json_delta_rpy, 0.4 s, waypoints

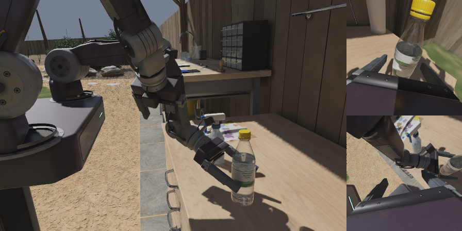R 345 25 248, 19 55 -81, 85 -50 -14, 110. L 555 -55 78, 61 -68 -41, -74 -67 0, 110. Camera 290 -627 452, 11 95 -29, 99 -13 -5

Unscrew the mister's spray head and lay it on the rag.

{"right": {"position": {"x": 0.4, "y": 0.1, "z": -0.2}}, "left": {"position": {"x": -21.2, "y": 24.0, "z": 13.4}, "rotation": {"roll": 0.5, "pitch": 0.0, "yaw": -0.2}}}
